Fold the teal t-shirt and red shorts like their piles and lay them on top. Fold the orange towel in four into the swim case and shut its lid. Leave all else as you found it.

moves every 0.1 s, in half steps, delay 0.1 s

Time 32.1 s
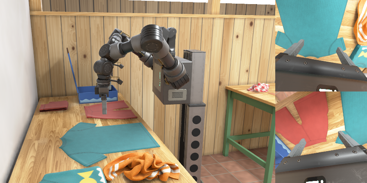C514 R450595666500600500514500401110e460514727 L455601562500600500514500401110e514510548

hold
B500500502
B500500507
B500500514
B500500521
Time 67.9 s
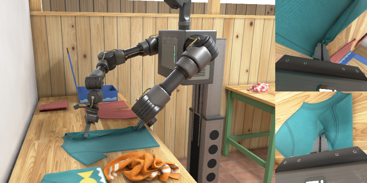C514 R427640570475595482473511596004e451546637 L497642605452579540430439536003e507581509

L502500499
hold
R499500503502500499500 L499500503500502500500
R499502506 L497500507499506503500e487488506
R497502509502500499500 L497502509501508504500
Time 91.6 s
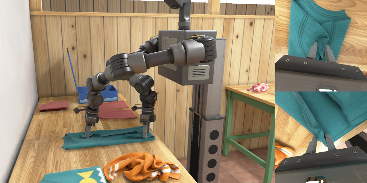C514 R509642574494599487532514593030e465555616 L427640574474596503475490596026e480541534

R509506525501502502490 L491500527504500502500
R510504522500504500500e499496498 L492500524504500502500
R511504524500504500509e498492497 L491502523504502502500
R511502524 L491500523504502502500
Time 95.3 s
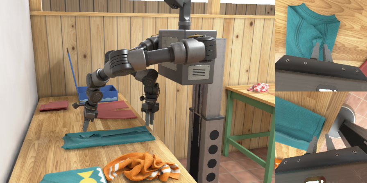C514 R514637604495600493567509574032e462544615 L425634575470595507476485596013e480536529

R485494514502522496500 L510510446492500498496
R485496514501520497500 L508516454492498498500
R485496514501520497504 L505524463493498497500
R485498514502522496500 L502526474493500497500
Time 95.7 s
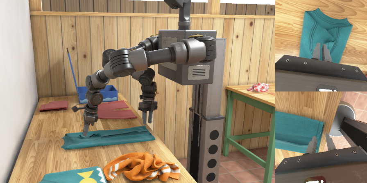C514 R511636607496600494579506561031e458543621 L427637563473596501475492596009e481536524

R484498513502522496506 L500526486493500497500
R483500511503520498500 L497522507
R484500508503520498500 L492516524501500502500
R486502507502520499500 L491508534504500502497
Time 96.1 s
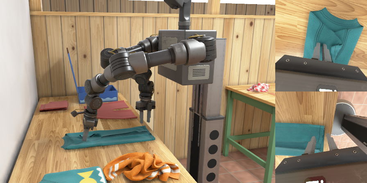C514 R507635610498600497587503548037e455542626 L427642562474597498475495597009e481540528

R484504505502520499500 L491506534504500502500
R486504504503520498500 L491502534504500502500
R486504504502518496503 L491500534504500502509
R488502503501518497500 L493500536504500502500
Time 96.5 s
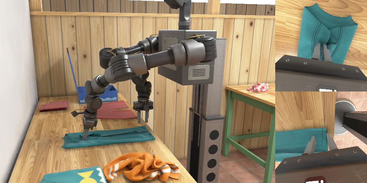C514 R504636611499600499594501535037e452542631 L425643569473596501475492596009e481542533

R492502503502516499500 L493502536504500502500
R496502501502510499500 L494502535504502502500
L496500534504502502500
R500500500500502500500 L494500535504500502500
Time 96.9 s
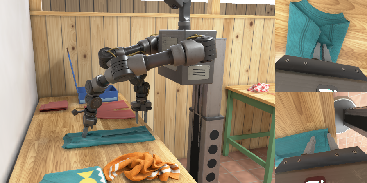C514 R503637612500600500596500526040e452542633 L424643576471596504476489596008e481543538

L491500534504500502500
L493498536504500502500
L494496535504500502500
L498494533504502502500
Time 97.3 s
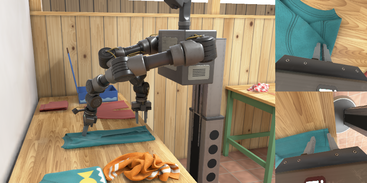C514 R503637612500600500597500526040e452542633 L422643582470595506476486596008e481544541

L501490528504502502500
L509482521504500502500
L514472515506500501500
L514468507504500502500
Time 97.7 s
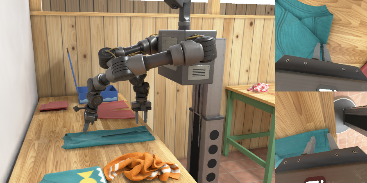C514 R503637612500600500597500526040e452542632 L423641589469595509477483596008e481544543

L515470505504500502500
L509482503
L503492501
hold
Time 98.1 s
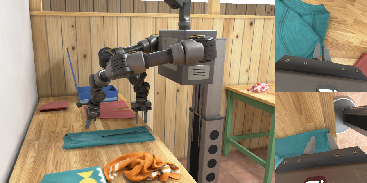C514 R503637612500600500597500526040e452542632 L426635590468594511477480595008e480540538

hold
L508496495503494498500e500492488
L517492489505486497505
L522488483506482494500
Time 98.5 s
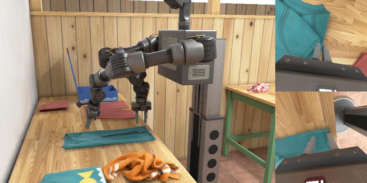C514 R503637612500600500597500526040e452542632 L426635589468594512474479594008e480539536

L526488481507482493503
L526486478507482493500
L531486477506482494500
L532484476506482494500
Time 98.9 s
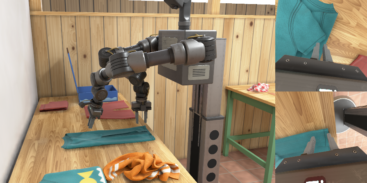C514 R503637612500600500597500526040e452542632 L432632585471595512461477589011e480538528

L535484477507480493504
L540484476507480493500
L541486475506480494505
L544486476506480494500
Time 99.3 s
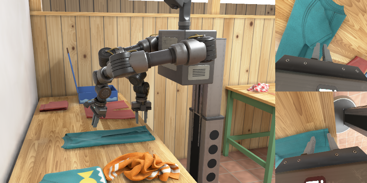C514 R503637612500600500597500526040e452542633 L440629580473595513447474581016e482537519

L548486475506480491500
L551490476506478491500
L552492478507478493504
L556494480506478491500e511496466
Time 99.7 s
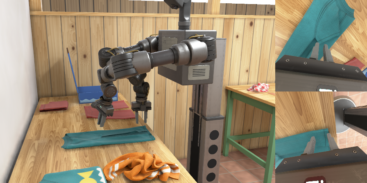C514 R503637612500600500597500526040e452542633 L448626575476596513436474572016e484537513

L560496482506478491500
R500502500 L561500487504480492500
R500504500497500499500 L562502488504478492504
R499504498 L563502490504478492500
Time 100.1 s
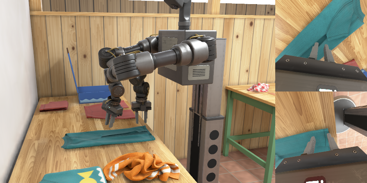C514 R503637611500600500597500526040e451542633 L462626571479597514423475559024e487538505

R499504498497500499500 L562504488504478492500
R499506498494500499500 L563506490506478491500
R502506499 L564506492506478491504
R502506499497500499500 L563506494504478492500
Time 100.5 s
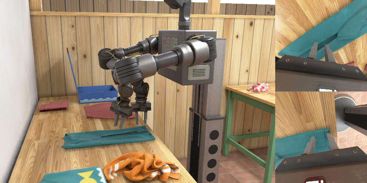C514 R502638611501600497597500526040e451544636 L475626569482597515413477544028e490541501

R502508499497500499500 L563506497504478492500
R500508500494500499500 L563508497503478491500
R500508500494500499500 L562510500503478491504
R500508500494500499500 L560510504504478492500e499510510
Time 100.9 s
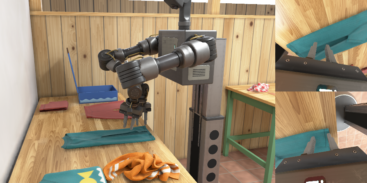C514 R503639611501600494597500526040e451545638 L486628568484598515407481530028e491543500

R500510500 L558508508503480493500e490502518
R500510500496500498500 L554510510502480492500e488502525
R500508500496500498500 L552512514503480491504e491510527
R500508500494500499500 L550516518504478492500
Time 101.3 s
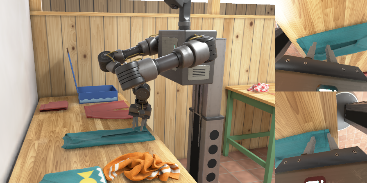C514 R503642611503600491597500526040e450549643 L500630570488598515402486513036e489546504

R502508499 L548518519503478493500e490520533
R500508500496500501500 L541522516502480492500e492518532
R500508500494500499500 L536526515502480492500
R500508500 L524532511503480493500
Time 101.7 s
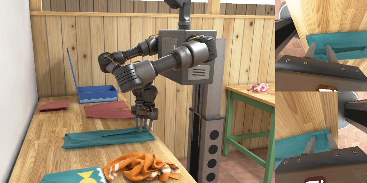C514 R503643611503599488597500526040e450550645 L508633573490598516400490499036e488549509

R499506498497500499500 L515534509503480493503
R500506500497500499500 L508536502503482493500
R502506499494500499500 L506534501503482493504
R502506499 L501530502503482493500
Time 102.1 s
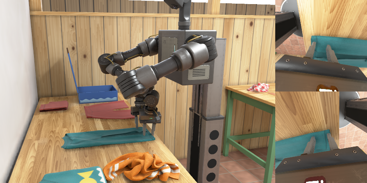C514 R503645611504599485597500526040e450553650 L512641575493598516401496484036e492558509

R498506501497500499500 L500526500500482493500
R498504501497500499500 L500516500
hold
hold
